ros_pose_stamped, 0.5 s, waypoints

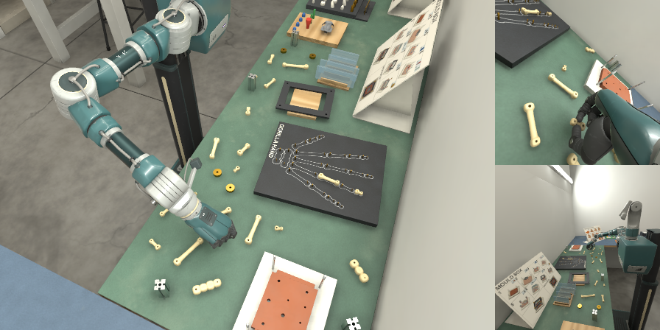R 393 -583 26, -1 0 -100, 100 5 -1, 0, tips 18 36 106, 19 55 107, 6 44 63, -10 41 57, -22 41 52. Base. Camera 632 -919 877, -25 54 -80, 91 40 -1
pose: {position: {x: 0.3928, y: -0.5833, z: 0.0264}, orientation: {x: -0.688, y: -0.726, z: 0.004, w: 0.001}}
gripper: {position: 0.0000}
thumb: {thumb_x: 0.0178, thumb_y: 0.0356, thumb_z: 0.1060}
index: {index_x: 0.0191, index_y: 0.0551, index_z: 0.1074}
middle: {middle_x: 0.0063, middle_y: 0.0443, middle_z: 0.0634}
ring: {ring_x: -0.0098, ring_y: 0.0414, ring_z: 0.0570}
little: {little_x: -0.0217, little_y: 0.0413, little_z: 0.0516}
base: {forward: 0.0000, left: 0.0000, turn_left: 0.000}

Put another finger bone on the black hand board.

pose: {position: {x: 0.4120, y: -0.5649, z: 0.0320}, orientation: {x: -0.746, y: -0.666, z: 0.002, w: 0.007}}
thumb: {thumb_x: 0.0187, thumb_y: 0.0412, thumb_z: 0.1037}
index: {index_x: 0.0200, index_y: 0.0496, index_z: 0.1043}
middle: {middle_x: 0.0063, middle_y: 0.0450, middle_z: 0.0623}
ring: {ring_x: -0.0107, ring_y: 0.0428, ring_z: 0.0556}
little: {little_x: -0.0213, little_y: 0.0410, little_z: 0.0516}
base: {forward: 0.0001, left: 0.0000, turn_left: 0.001}
